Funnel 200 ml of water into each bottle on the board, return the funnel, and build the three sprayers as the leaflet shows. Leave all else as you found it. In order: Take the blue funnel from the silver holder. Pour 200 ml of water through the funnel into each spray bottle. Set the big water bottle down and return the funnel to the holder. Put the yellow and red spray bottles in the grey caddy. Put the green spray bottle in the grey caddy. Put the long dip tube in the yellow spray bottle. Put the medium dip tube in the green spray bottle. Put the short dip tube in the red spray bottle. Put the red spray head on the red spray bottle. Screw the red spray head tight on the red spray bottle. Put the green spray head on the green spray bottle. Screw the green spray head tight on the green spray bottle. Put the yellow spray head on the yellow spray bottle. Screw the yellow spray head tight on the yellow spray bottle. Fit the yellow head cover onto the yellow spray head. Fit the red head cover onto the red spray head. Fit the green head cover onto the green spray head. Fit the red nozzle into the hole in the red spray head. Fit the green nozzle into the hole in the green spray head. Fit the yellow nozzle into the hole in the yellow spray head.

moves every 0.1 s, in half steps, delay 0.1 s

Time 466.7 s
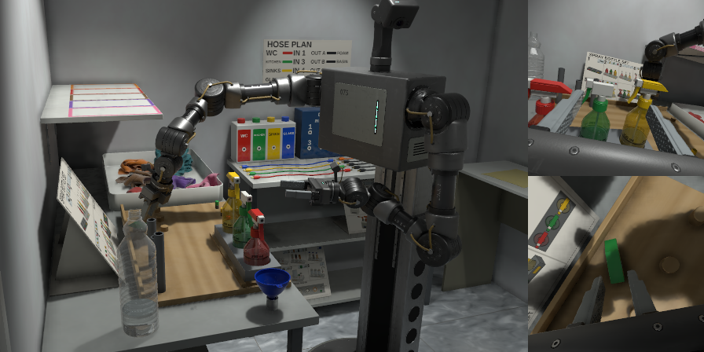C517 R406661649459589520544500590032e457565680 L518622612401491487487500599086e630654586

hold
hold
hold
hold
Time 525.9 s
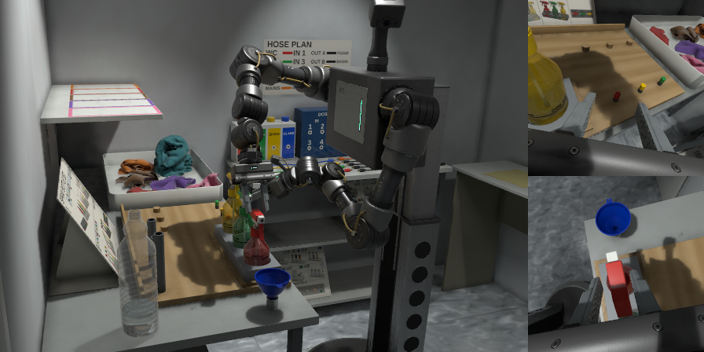C517 R500627575516587453406500467038e490537664 L493645657417550524528500596052e578651602

L501500497500500500506e440484462
R501502497 L492508503498500494506e450484479
R499504498 L477528512496502482506e457484505
R498506501500500500503 L463540522493502475506e458482513
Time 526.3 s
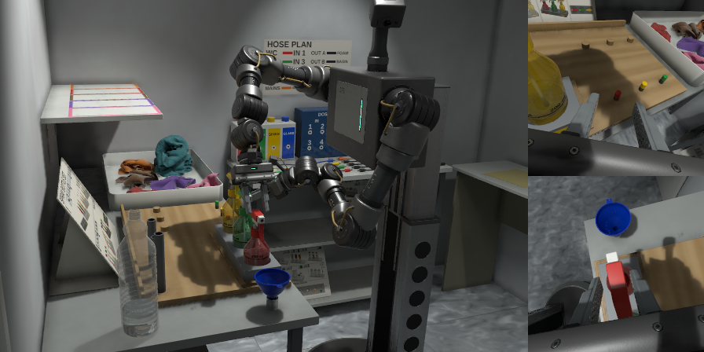C517 R500628574516587453406500467038e490538664 L492646657418553523528500596044e570649597

R500508500 L457544524493502475506e462484507
R499508498 L466536518495502479506e470484494
L484520508498502488507e472486476
R502500499500500500496 Le471486461
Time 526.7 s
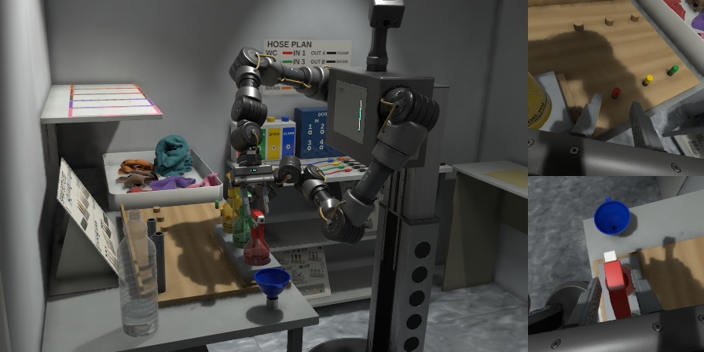C517 R500629574516587453406500467041e490539663 L484654661428566521528500596037e562645598

Le473486461
R500500500500500500495 L497502503500500500500e485492476
R500504500 L487518511498500494500e508502504
R500506500 L477526512497500491500e525512529
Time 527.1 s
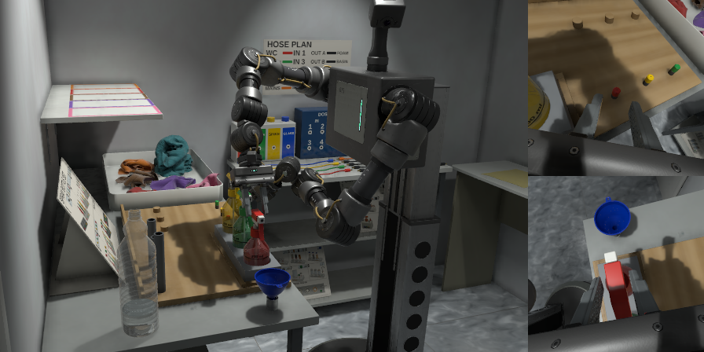C517 R500629574516587453406500467036e490539663 L483655661428567521528500596037e558643592

R500506500 L479526512499502492503e534518541
R500504500e493514505 L486518507499502496500e523512528
Re492516507 L492514503e511504513
L496508501500500500496e503500503
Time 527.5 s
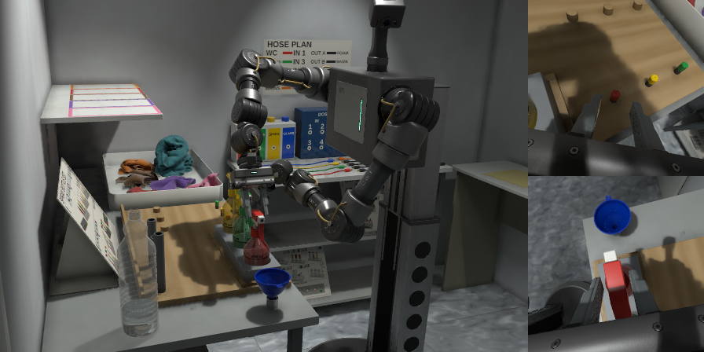C517 R500630574516587453406500467036e489541663 L479660663432571520529500596040e562645599

R500502500 Le501500497
hold
hold
hold
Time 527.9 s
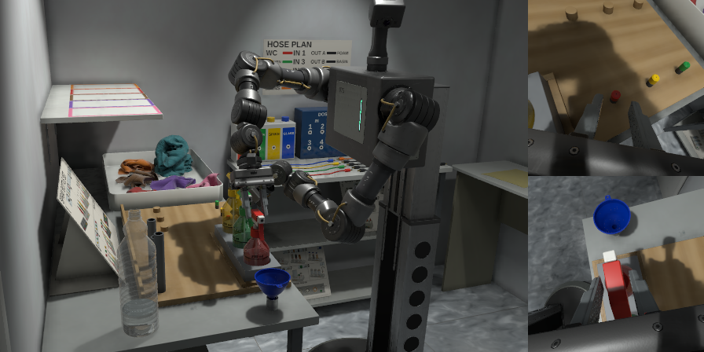C517 R500631574516587453406500467036e489542663 L479660663432570520529500596036e563645598

hold
hold
R500498500500500500464
hold
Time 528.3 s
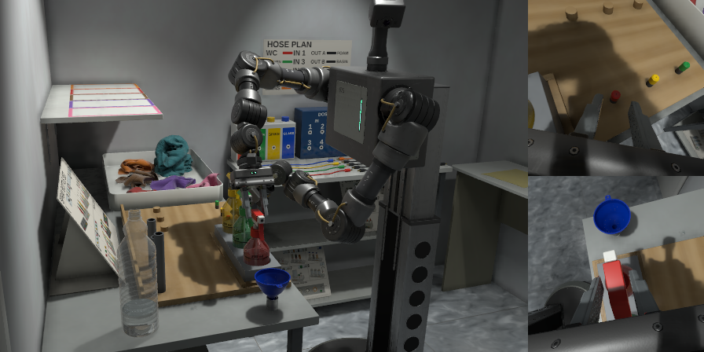C517 R500631574516587453406500467036e489542663 L479660663432570520529500596036e563645598

hold
hold
hold
hold
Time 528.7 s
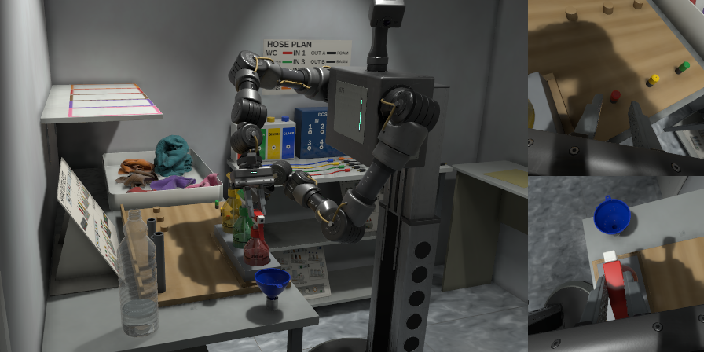C517 R500630574516587453406500467021e489542664 L479660663432570520529500596036e563645598

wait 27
L498500501
hold
L496502501
Le495498493
Le488496483
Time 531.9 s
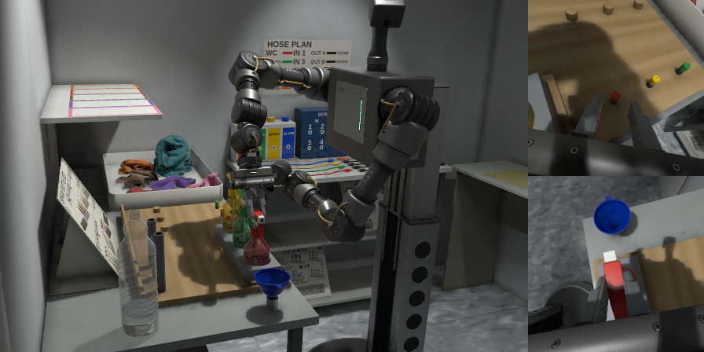C517 R500630574516587453406500467021e489542664 L479661663432570520529500596036e563645599

L500500500500500500503e484494478
L496504501e492498490
L492510503500500500497e504500505
L487514505500500500496e508502516
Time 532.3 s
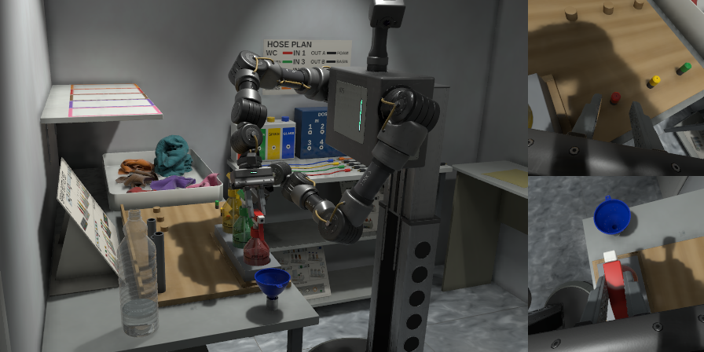C517 R500630574516587453406500467021e489542664 L478661663432570520529500596039e560644596

L485514505e507502514
L491510503e496500501
Le487494488
L498500501500500500497e484492480
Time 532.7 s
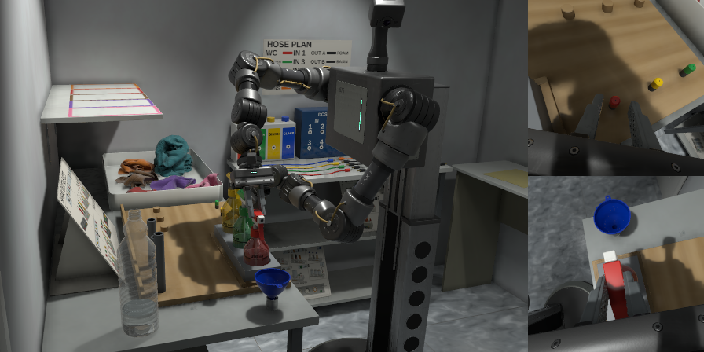C517 R500630574516587453406500467021e489542664 L476664664432570520528500596035e560644597

L494508502e491496493
L489514504499500498506e500500506
L487514505e503502514
L487510505e502500512
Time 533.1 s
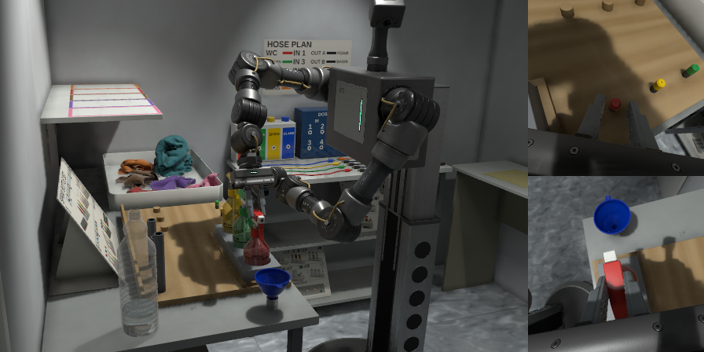C517 R500630574516587453406500467021e489542664 L474666665432571520528500596031e559644597

L491508503e500500506
L494504502
L498502501
hold
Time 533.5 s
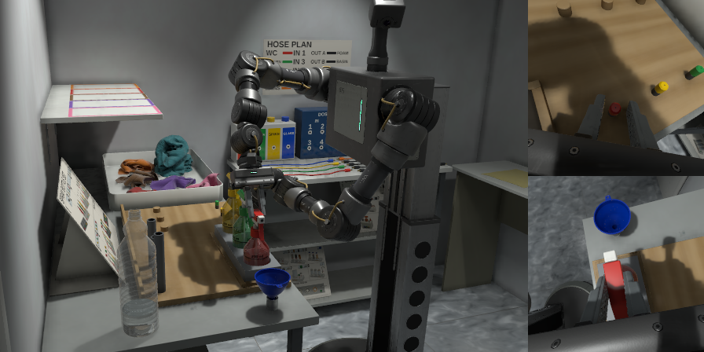C517 R500630574516587453406500467021e489542664 L472667665432571520528500596031e559644598

hold
L500500500500500500469
hold
hold
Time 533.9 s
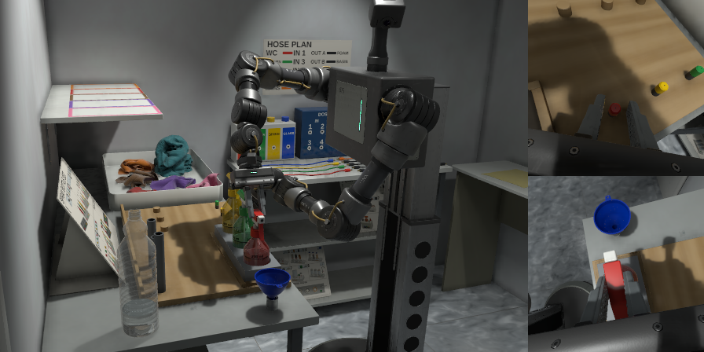C517 R500630574516587453406500467021e489542664 L472667665432571520528500596031e559644598

hold
hold
hold
hold
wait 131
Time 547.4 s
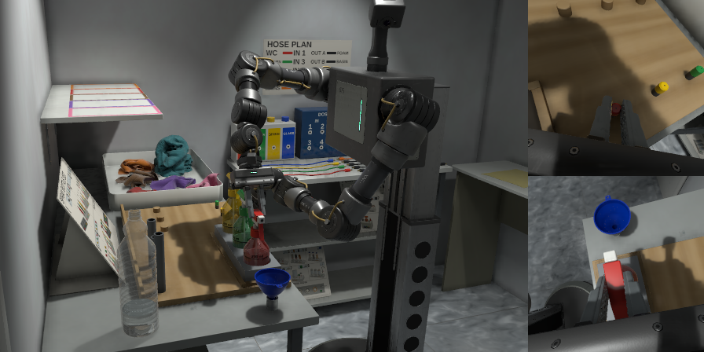C517 R500630574516587453406500467021e489542664 L472667665432571520528500596014e559644598

hold
L500498500
L500496500
L500492500
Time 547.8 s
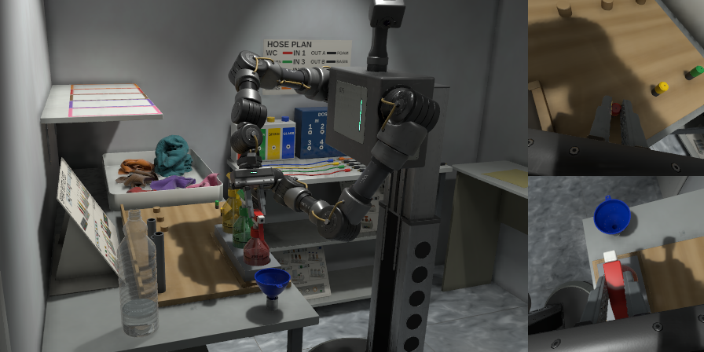C517 R500630574516587453406500467021e489542664 L472667665432571520528500596014e559644598

L500490500
L500486500
L500482500
L500478500501500502500
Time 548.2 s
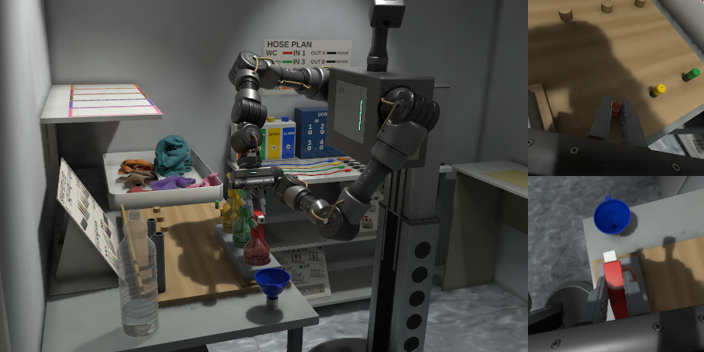C517 R500630574516587453406500467021e489542664 L472664665432571520528500596014e558643598

L504476501
L515476501502504506500
L528474501505506509500
L542472498507510514500
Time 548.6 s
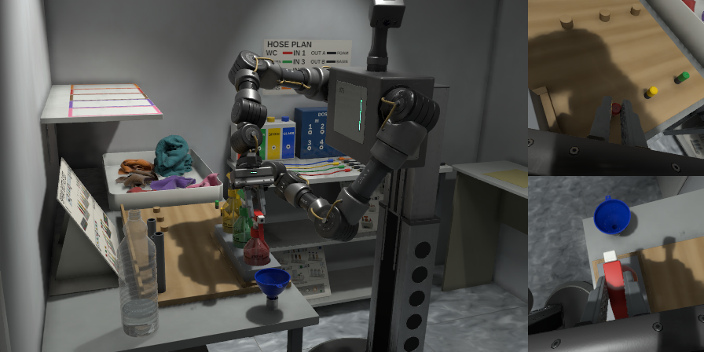C517 R500630574516587453406500467021e489542664 L474660666431569522530500595014e557643596

L550470497507512519500
L557468493506516523500
L561468487507518525500
L561474481502522525500
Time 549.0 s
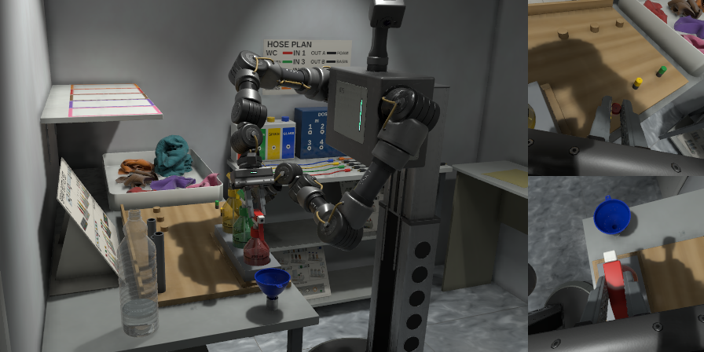C517 R500630574516587453406500467021e489542664 L485653664425558531539500592014e558643584

L555478476499522526500
L547484471494524525500
L541490466490526527500
L539494465488526526500
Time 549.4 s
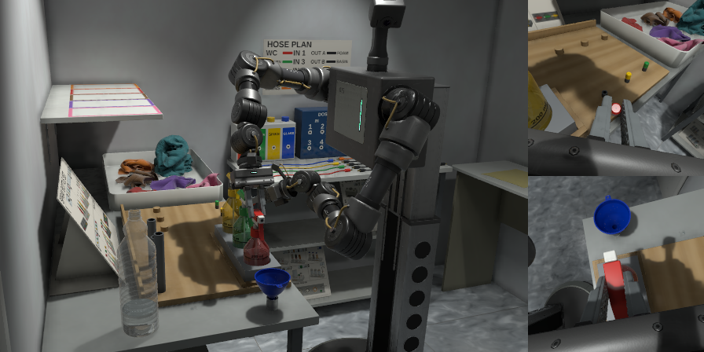C517 R500630574516587453406500467021e489542664 L495649659422545543552510585014e561642569

L537496466488526526500
L536496464486526526500e516470418
L536498464485526524500
L536496464485526524500
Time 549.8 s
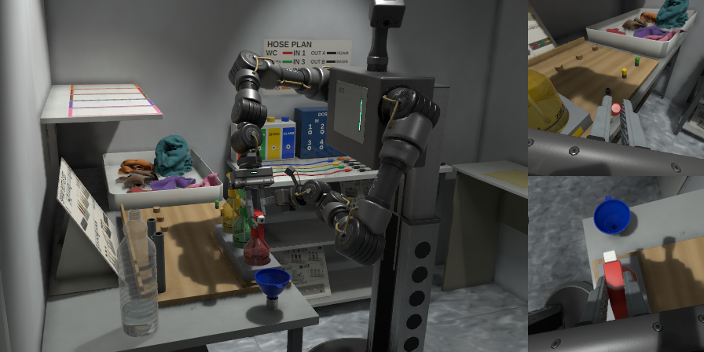C517 R500630574516587453406500467021e489542664 L504648651424534555564531570014e567636549

L537498466485528524500
L536496464486528526500
L536496464486526526500
L535496462486526526500
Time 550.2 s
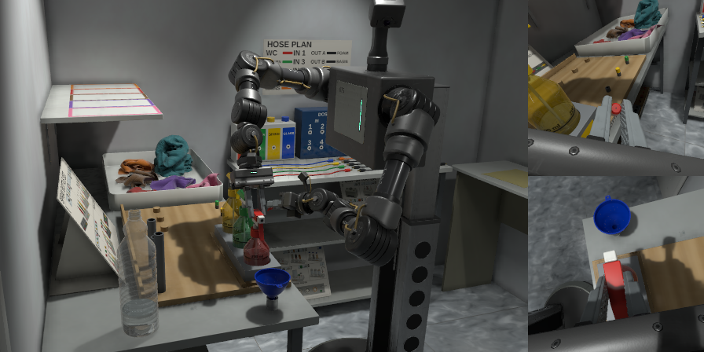C517 R500630574516587453406500467021e489542664 L511647644429528564568547556014e570631538

L534496463483524525500
L531496462483522525500
L527494463482522528500
L525494462480520528500e516456454
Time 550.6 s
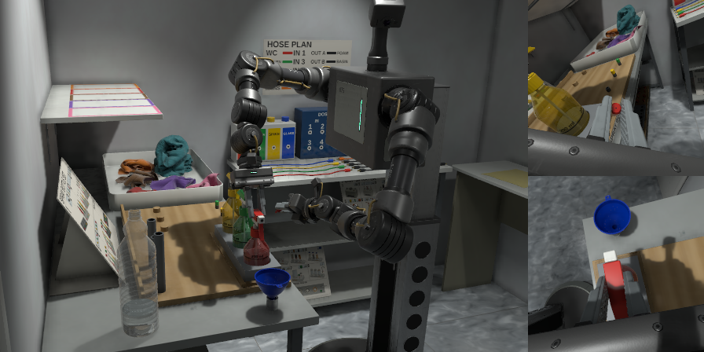C517 R500630574516587453406500467021e489542664 L517647637435524572566565538014e575622526

L522494460480518528500
L520494459478516529500
L517494458478516529500
L517494458478516529500
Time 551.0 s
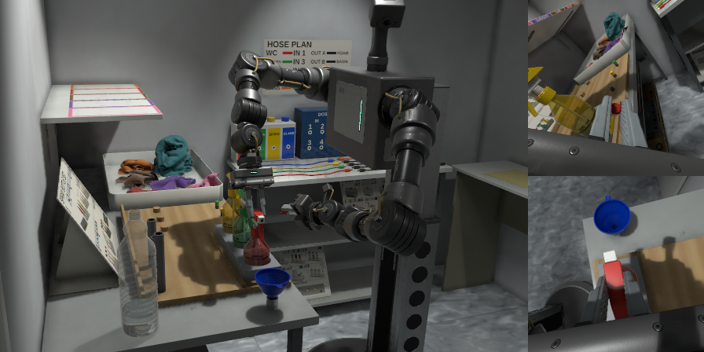C517 R500630574516587453406500467021e489542664 L522645627440522577553583517014e581612516

L516494461480514526500
L508496476487510517500
hold
R500500500
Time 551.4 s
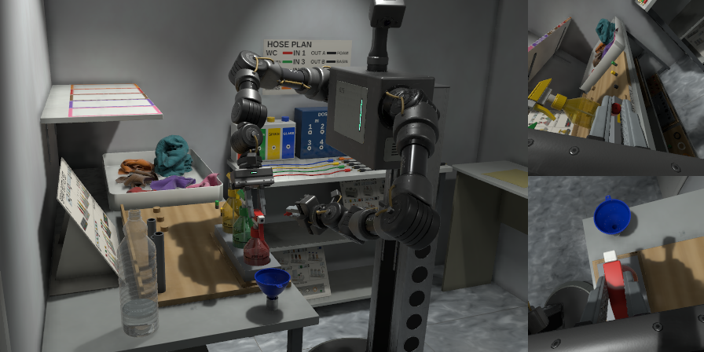C517 R500630574516587453406500467021e489542664 L524645622443522579542590505014e584607512

hold
L500500500
hold
L506498487493504509500
L511496471486510520500
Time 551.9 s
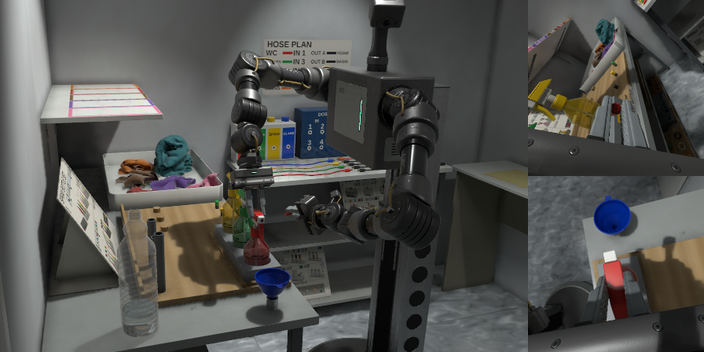C517 R500630574516587453406500467021e489542663 L524645622443522579542591505014e585606511

L516496461480514528500
L517496458478516529500
L518496460478516529500e521456476
L516496461478516529500
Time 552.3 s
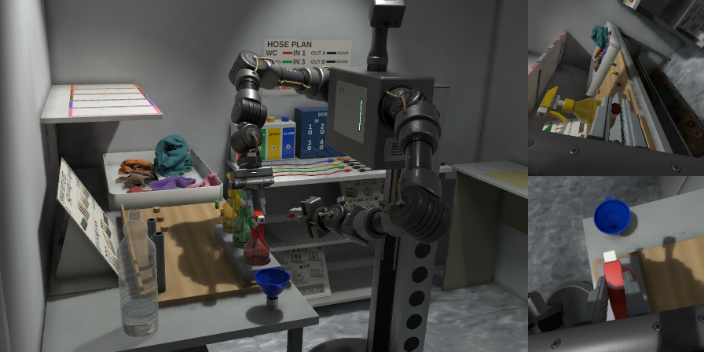C517 R500630574516587453406500467021e489542663 L527644615446523581527596490014e589600507

L516496461478516529500
L518494460478516529500
L516492456478518529500
L514492455480518526500
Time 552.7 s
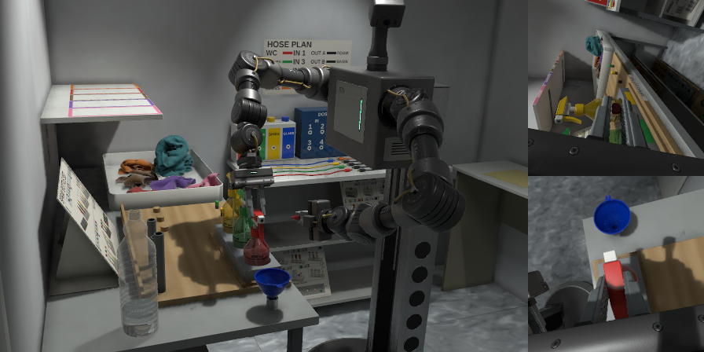C517 R500630574516587453406500467021e489542663 L531643606451526583502596471014e595590502

L509490452478518527500
L505488454477518525500
L500486453477518525500
L500486453477518525500
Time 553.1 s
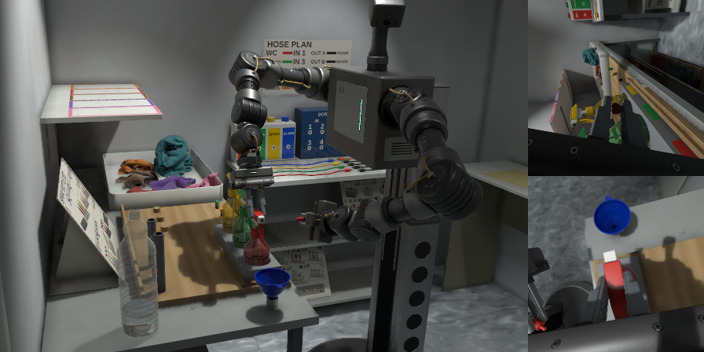C517 R500630574516587453406500467021e489542663 L533641597456530584482590459014e600584500

L500486451475518526500
L497484450474518524500
L497484450474520524500
L498484452476520523500
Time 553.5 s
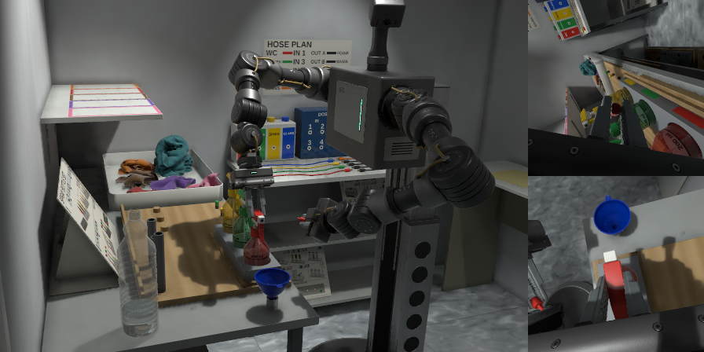C517 R500630574516587453406500467021e489542663 L533638587460537584462577448014e604576498

L498482452477520525500
L499482449477518525500
L499484449476518523500
L497484450476518523500
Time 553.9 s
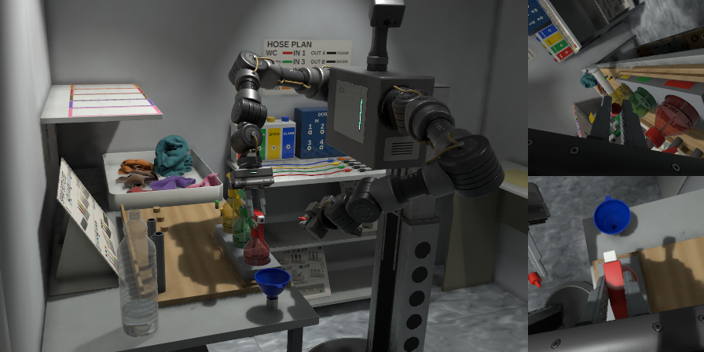C517 R500630574516587453406500467021e489542663 L532634576465545582440557443014e610569498

L492484452474520524500
L485486452474520524500
L476488456476522523500
L466490459478522521500
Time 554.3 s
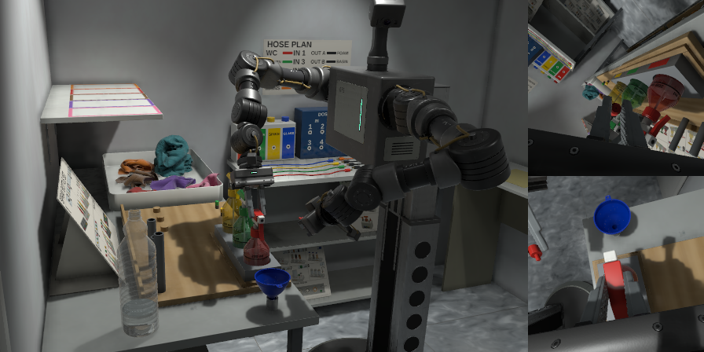C517 R500630574516587453406500467021e489542663 L531631565467554578425535444014e610566497

L453492462475524519500
L441494464474524518500e437486501
L436498469476524517500e426484501
L435502472477522514500
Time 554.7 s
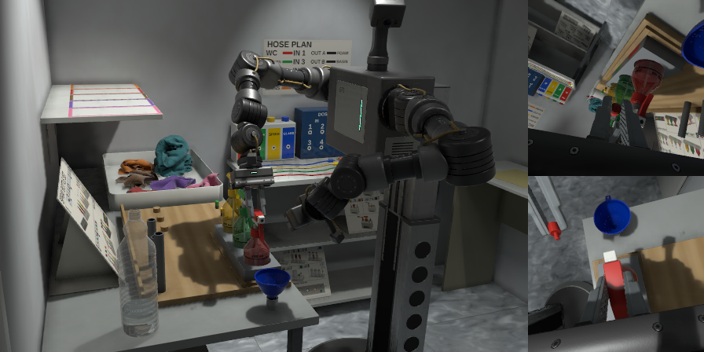C517 R500630574516587453406500467021e489542663 L520629558472562573413515454014e599564497

L442504480481518513500
L450506490484516510500
L461506503488512508500
L472504512491508505500
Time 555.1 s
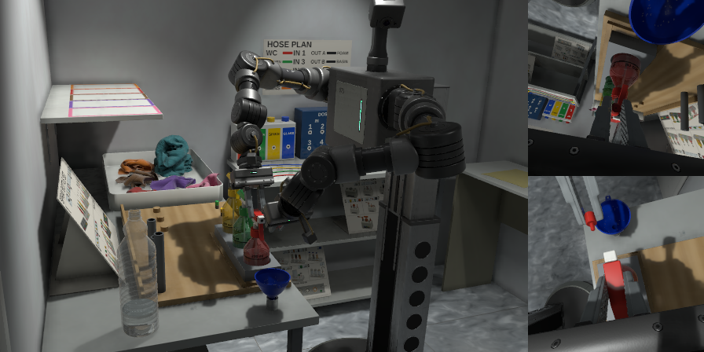C517 R500630574516587453406500467021e489542664 L510630554476568569407504464014e589563498

L482504515
L488504515
L494504513
L497502510
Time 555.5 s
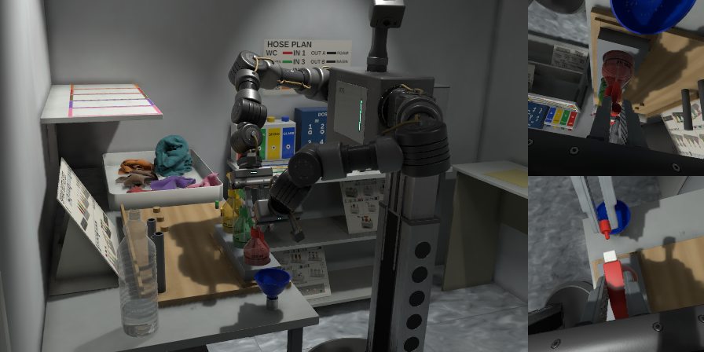C517 R500630574516587453406500467021e489542664 L506631557477570567406500467014e582563499

L500500506
hold
hold
hold
